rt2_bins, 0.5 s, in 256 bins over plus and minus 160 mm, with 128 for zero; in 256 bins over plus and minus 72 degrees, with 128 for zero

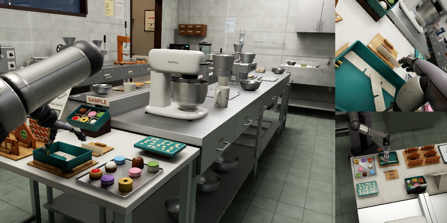R 538 -148 62, 2 -2 -100, 76 -65 2, 81, tips 13 -31 89, 18 110 90, 3 111 91, -11 111 88. Base. Camera -407 -485 441, 97 -2 -25, -1 -100 4

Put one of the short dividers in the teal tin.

0 117 115 128 130 128 82 0 128 128 128 128 128 128 128 128 128 128 128 128 128 128 128
